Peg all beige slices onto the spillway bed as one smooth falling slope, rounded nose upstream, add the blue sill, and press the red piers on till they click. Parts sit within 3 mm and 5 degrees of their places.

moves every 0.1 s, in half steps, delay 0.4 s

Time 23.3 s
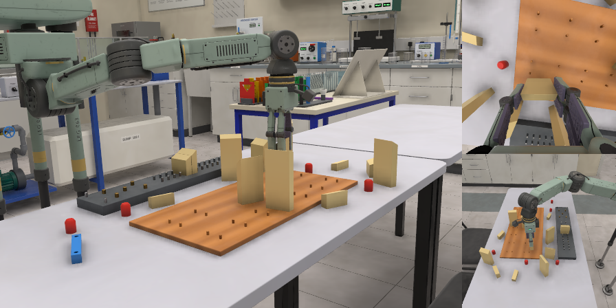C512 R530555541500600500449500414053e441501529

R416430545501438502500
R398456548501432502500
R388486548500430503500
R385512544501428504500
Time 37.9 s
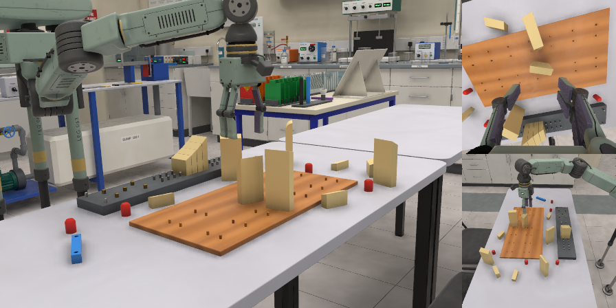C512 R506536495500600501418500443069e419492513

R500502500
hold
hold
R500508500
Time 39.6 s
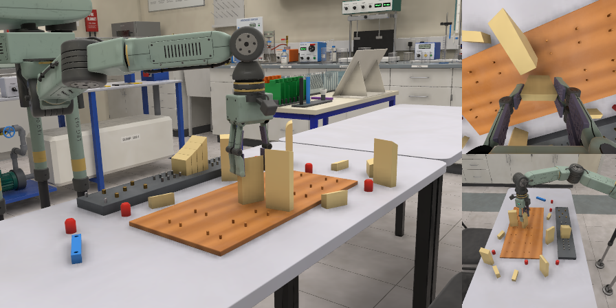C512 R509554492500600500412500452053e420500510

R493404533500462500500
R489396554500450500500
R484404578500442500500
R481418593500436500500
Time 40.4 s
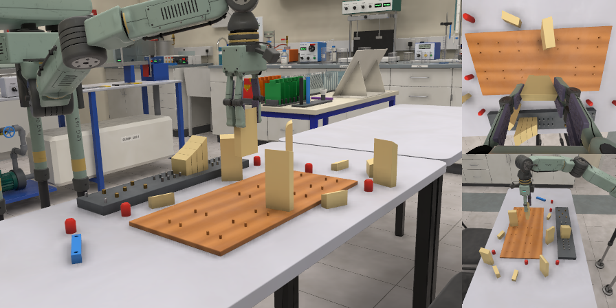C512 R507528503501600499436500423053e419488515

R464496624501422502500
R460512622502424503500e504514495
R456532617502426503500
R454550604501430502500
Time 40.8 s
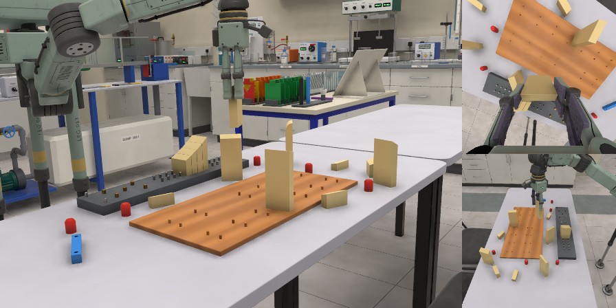C512 R502518523501600499477499403053e415481515

R450574579503438500500
R447592556503444500500
R455592520502458503500
R465584497502470503500
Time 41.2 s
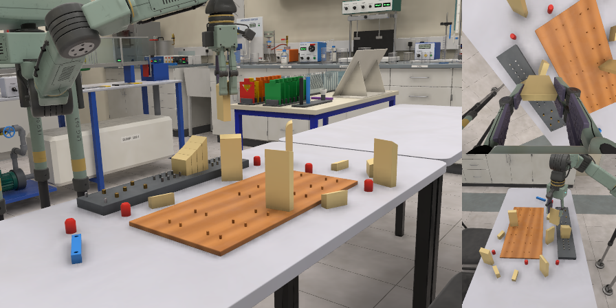C512 R494519551500600499539499408053e415483515

R476562486501484502500
R487538487
R495516494
hold
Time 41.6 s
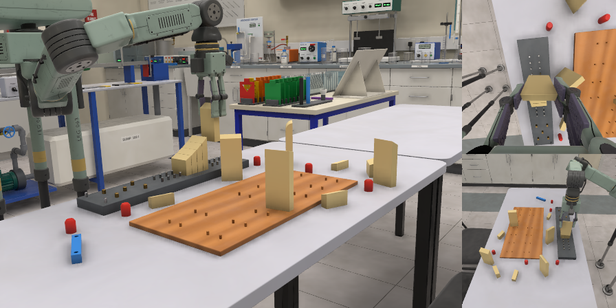C512 R484536563500600499572499430053e414492509

hold
hold
hold
R499500498
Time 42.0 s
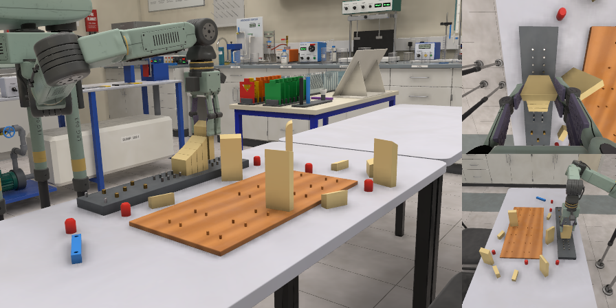C512 R480545561500600500577500436053e411497506

R494502495
R492504493
R498506497
R500510500
R498512501
R498510501
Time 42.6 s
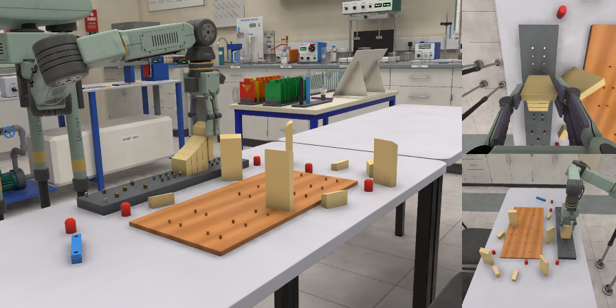C512 R480545560500600500576500436053e410497505

R498510501
R498510501
R500510500
R500510500
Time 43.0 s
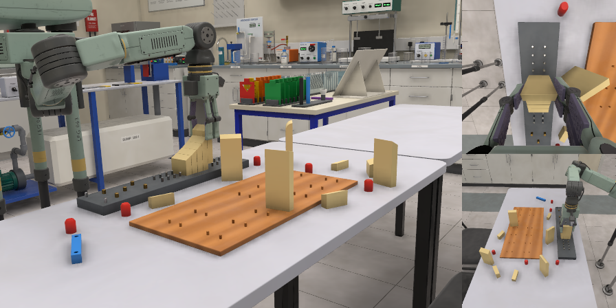C512 R479547560500600499576500436053e409498505

R500510500
R500510500
hold
hold
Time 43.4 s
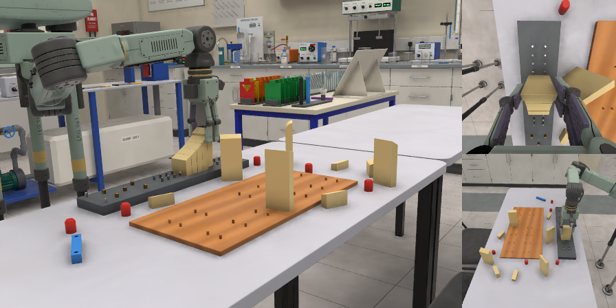C512 R479550560500600500576500436053e409499504

R500502500
R500502500502500499514
R500500500500500500500
hold
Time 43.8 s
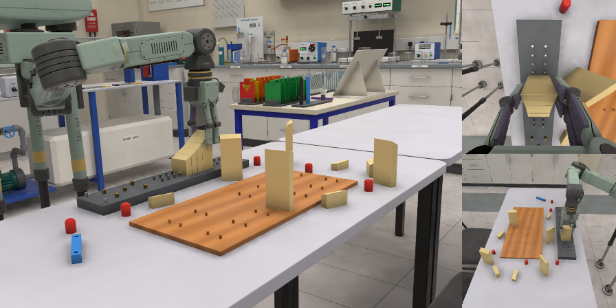C512 R479551560500600499576500436053e409500504

hold
hold
hold
hold
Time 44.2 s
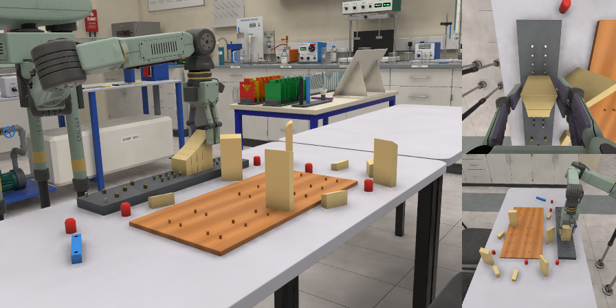C512 R479551560500600499577500436064e409500504

R500486500
R500470500
R500450500
R500436500
R500442500
R498460501
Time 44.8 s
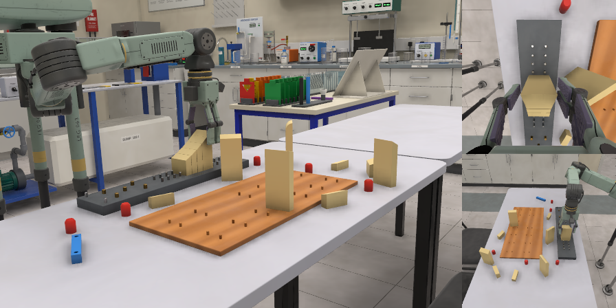C512 R479551560500600499576500436067e409499504

R500480500
hold
hold
hold
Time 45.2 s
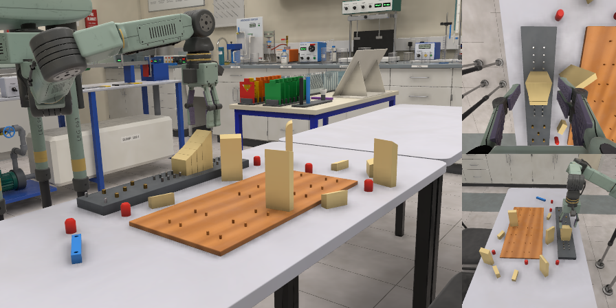C512 R479538560500600499576499436067e409494506

B501501500
B502505500
B505510500
B508516500
B511521500
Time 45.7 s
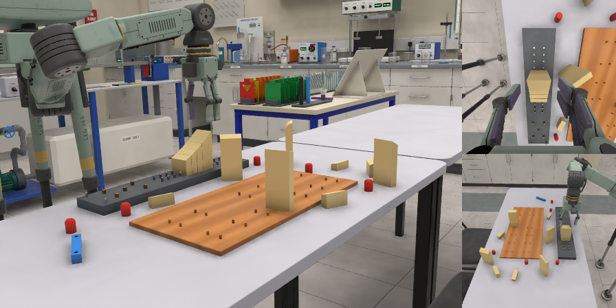C512 R479536560500600499576500436067e409493506

B513526500
B516530500
B518534500
B520537500
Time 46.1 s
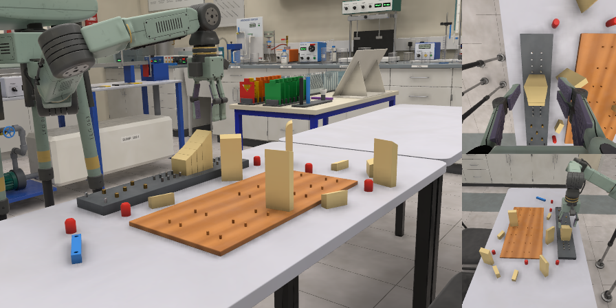C512 R484536563500600499576500436067e413493508

B520539500
B522542500
B523544500
B523544500
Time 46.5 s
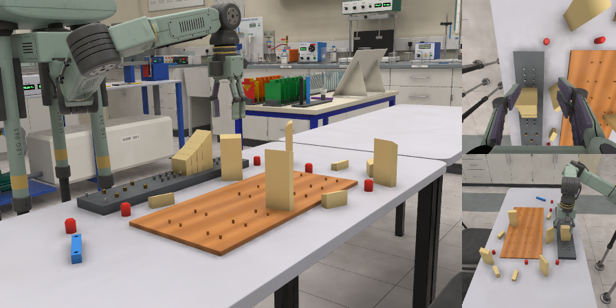C512 R496536568500600499576500436067e426493514

B523544500
B522543500
B522542500
B521540500
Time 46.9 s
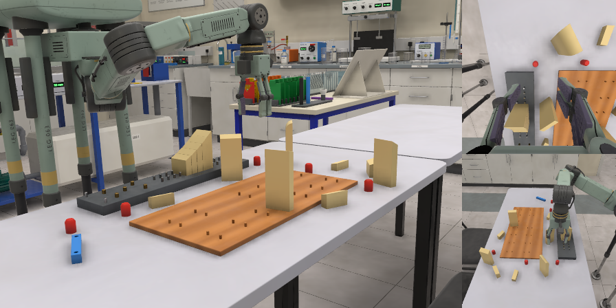C512 R516536576500600499576500436067e444493521

B519537500
B517534500
B515529500
B513525500
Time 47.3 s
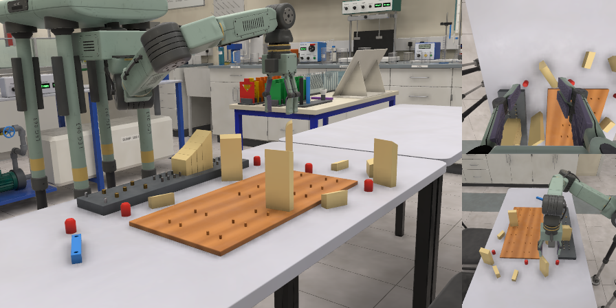C512 R535536584500600499576500436067e463493529

B511520500
B508515500
B505510500
hold
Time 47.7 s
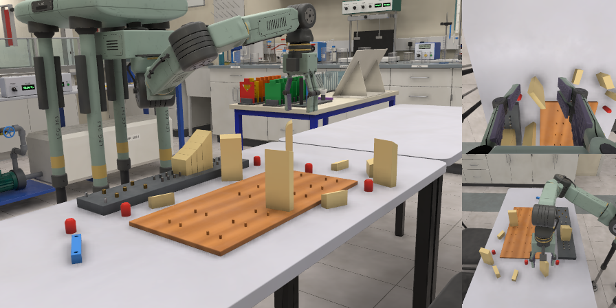C512 R549536590500600499576500436067e478493536

hold
hold
hold
hold
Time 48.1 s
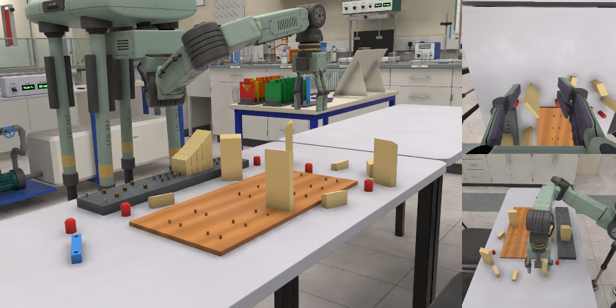C512 R555536593500600499576500436067e485493539

R505498491500502500505
R514496479500506500500
R528496461500516500500
R542494443500524500497
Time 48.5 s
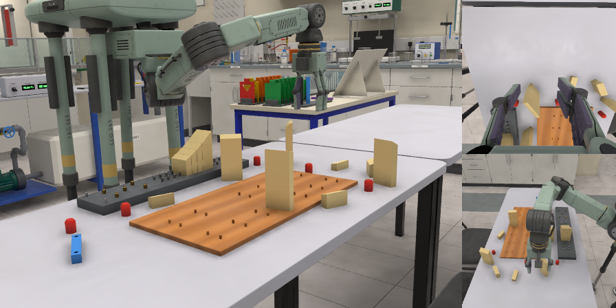C512 R555536593500600499576500436067e485493539

R556496422500538500500
R564500413500548500500
R568506405500558500500
R569512403499562498500
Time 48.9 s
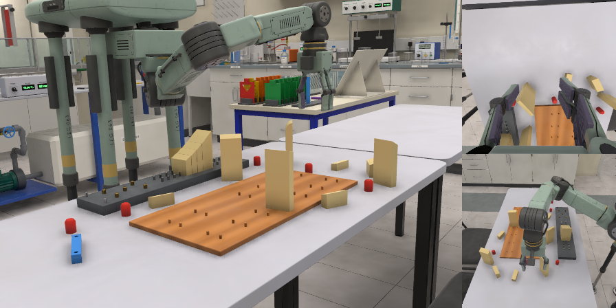C512 R559535587500600500571500430072e485493539

R568524405499564498500
R564538410499562498500
R559558419499556498500
R548576435498548497500
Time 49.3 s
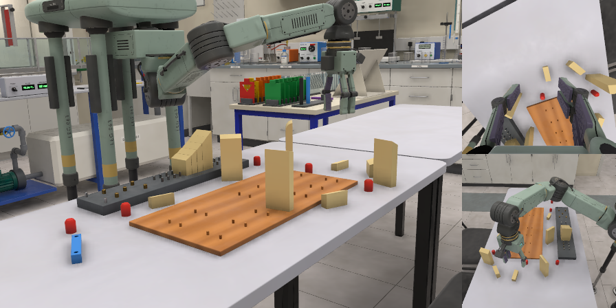C512 R572535568499600501541501409069e488493540

R531584461496534498500
R514580482496522498500
R505558496499510498500
R502536499
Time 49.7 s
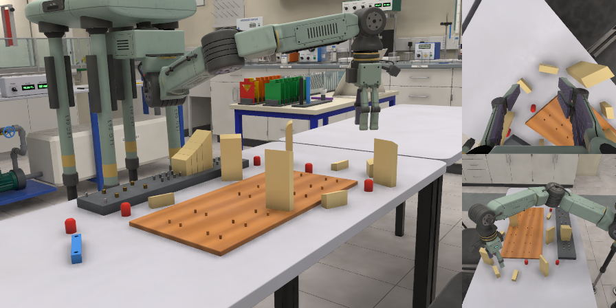C512 R583543552499600501505501400069e495496543

R500516500
hold
R500500500
hold
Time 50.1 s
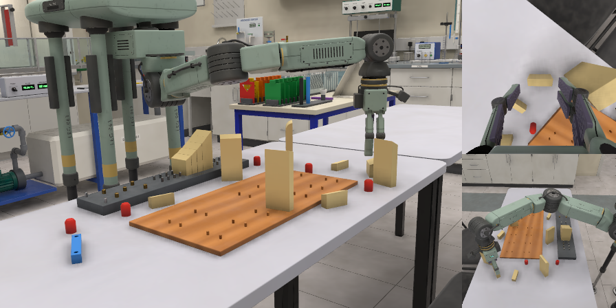C512 R587559546500600500487500401069e497504543

hold
R500506500
R499514498
R499528498
R499538498
R499536498
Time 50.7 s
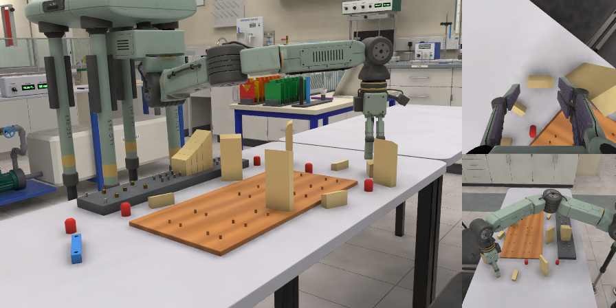C512 R587560546500600500487500401069e497505542

R499526498499502498471
R500514500
R500506500500500500500
R500504500
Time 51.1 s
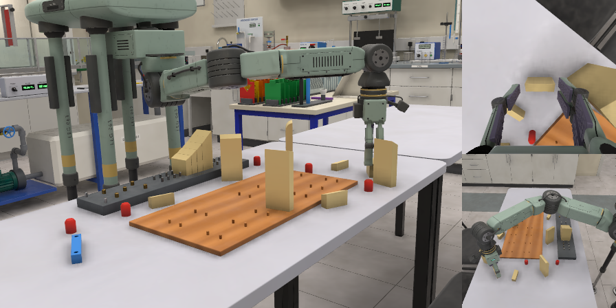C512 R587566546500600500487500401069e497507542

hold
hold
hold
hold
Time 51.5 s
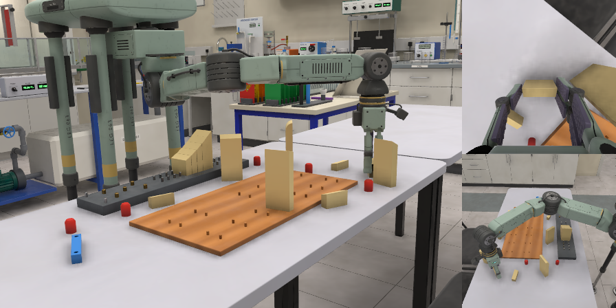C512 R587569546500600500486500401057e497509541

R500488500
R500470500
R501440502
R498414501
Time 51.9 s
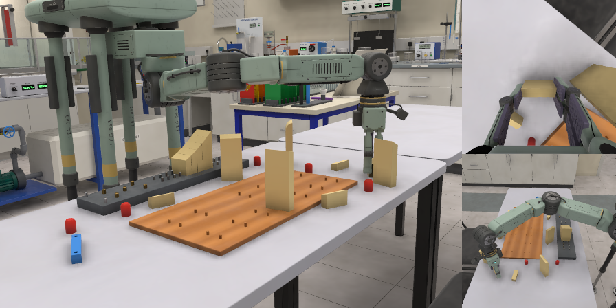C512 R587569546500600500486500401053e497509541

R478402497500494500500
R453404491500488500500
R422418487500482500500
R397432484501480502500
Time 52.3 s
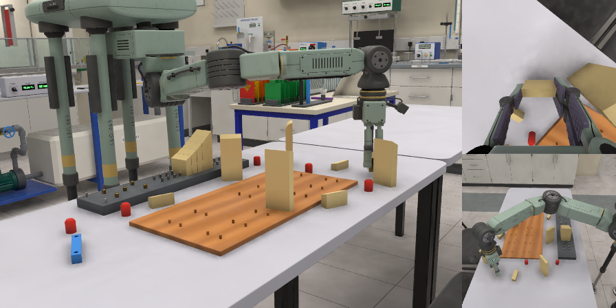C512 R587563546500600500486500401053e497506542

R380448482501476502500
R373460482501474502500
R373472482502472503500e383498469
R370478482502470503500e382506475
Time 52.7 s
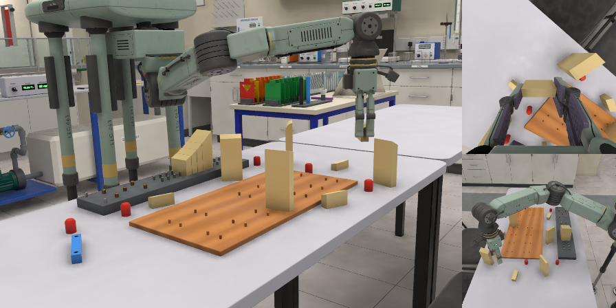C512 R581546545501600499492499400053e488496539

R369484480502468503500e380512482
R368488483501468502500
R368494483500468503500e376508503
R365498483500466503500e368496519
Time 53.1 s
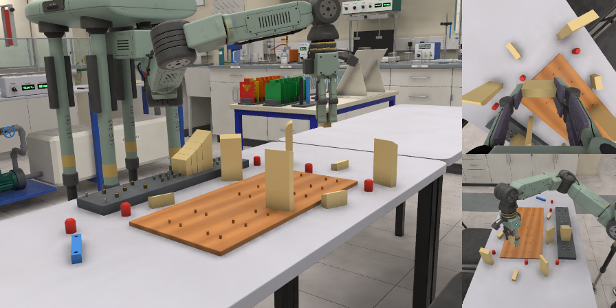C512 R552535542501600499512499401053e464492532

R369502485502466503500e373504525
R368504486502468503500e367498540
R366510487501468502500e368506549
R365516488501470502500e368504564
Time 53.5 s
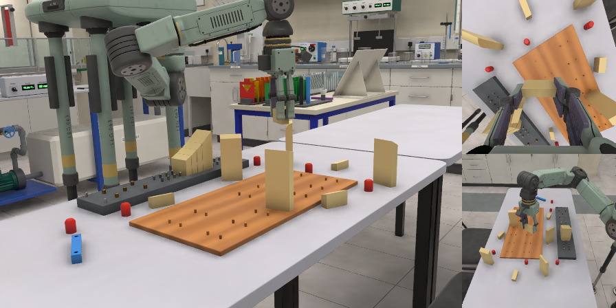C512 R525532538501600499534499406053e437494531

R369524490501472502500e378506574
R371532493501474502500e382508586
R379544500501476502500e393518588
R392556505501478502500e408520587
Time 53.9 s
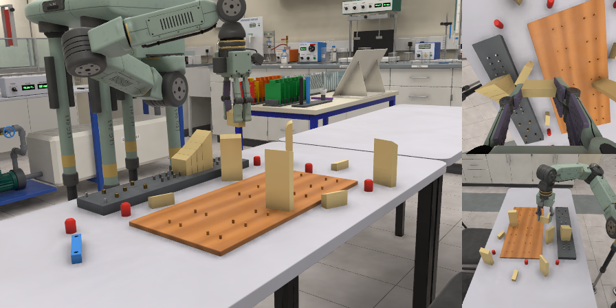C512 R497533536501600499555499417053e409494539

R430568514501484502500e436526562
R466570521498488501500
R493558520
R505536514500498500500
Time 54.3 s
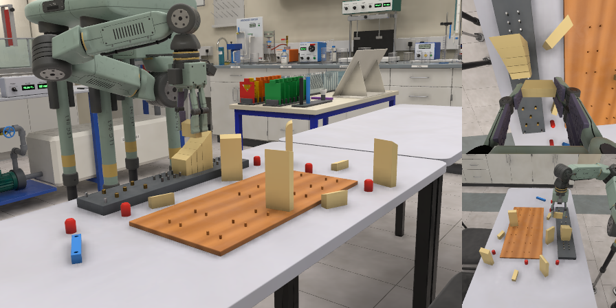C512 R471540535501600500570499429053e385497556

R505516506
R502504503
hold
R500500500
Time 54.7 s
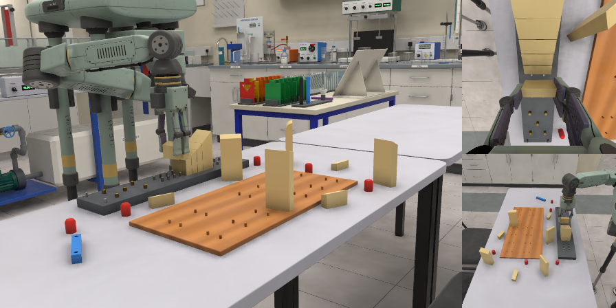C512 R461553539500600499577499436053e375503565

hold
hold
hold
R501502502
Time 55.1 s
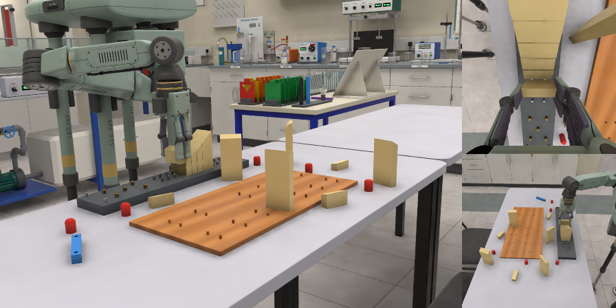C512 R462555539500600500577500436053e376504565

R502504503
R502508503
R502510503502502499500
R501510502
R498510501500500500500
R498510501
R498510501
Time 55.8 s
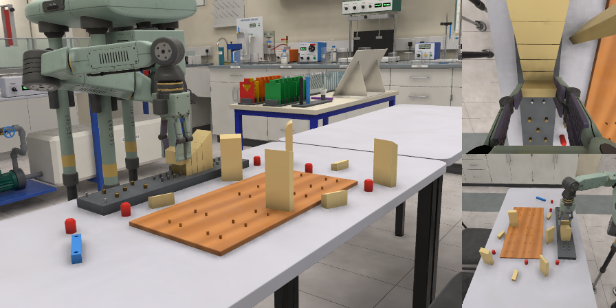C512 R462556540500600500577500436053e376504564

R499510498
R499510498
R500510500
R501510502
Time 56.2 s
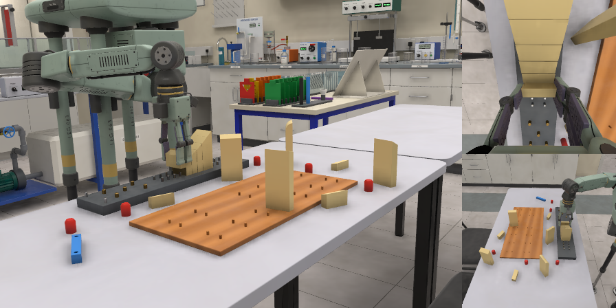C512 R462559540500600500576500435053e375505564

R500510500
R500512500
R500512500
R500510500
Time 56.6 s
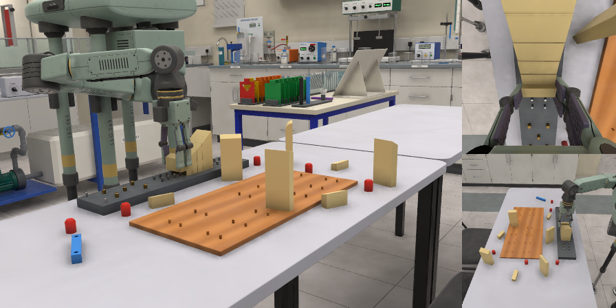C512 R462561540500600500576500435053e375507564

R500506500
R500504500
hold
hold
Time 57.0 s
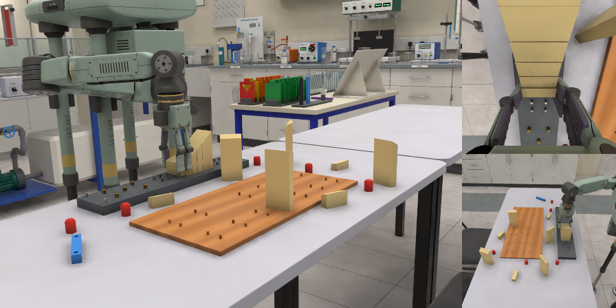C512 R462563540500600500576500435053e375508564

R500502500500500500515
R500502500500500500514
R500500500
hold
hold
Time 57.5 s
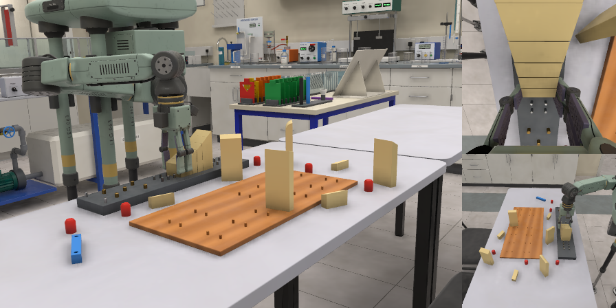C512 R462564540500600500576500435053e375508564

hold
hold
hold
R500488500
